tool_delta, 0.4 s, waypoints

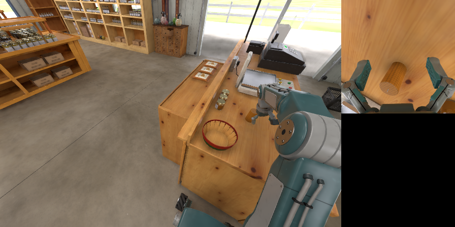R 490 496 430, 32 94 -6, -95 33 1, 70. Base. Head 30 45. Camera 1485, 0 71 71, 100 0 0

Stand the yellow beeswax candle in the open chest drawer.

R412478511480472546500
